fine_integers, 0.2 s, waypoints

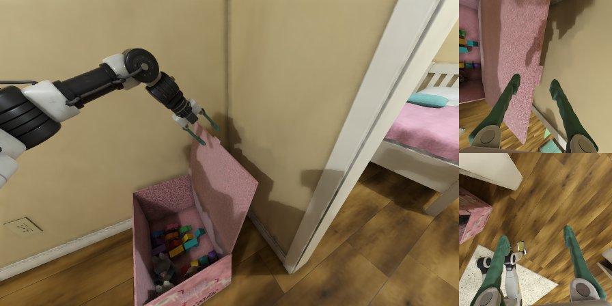R 577 -401 805, 0 0 -100, 0 -100 0, 124. L 870 273 763, 47 -35 -81, 57 -58 59, 69. Camera 325 25 1057, 80 23 -55, 28 -96 0
57713,-40116,80502,-31416,10,5,12400,87040,27322,76275,23572,10053,4214,6940

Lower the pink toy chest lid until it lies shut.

57763,-40127,80485,-31415,10,2,12400,88052,26727,74674,23567,10045,4242,6940
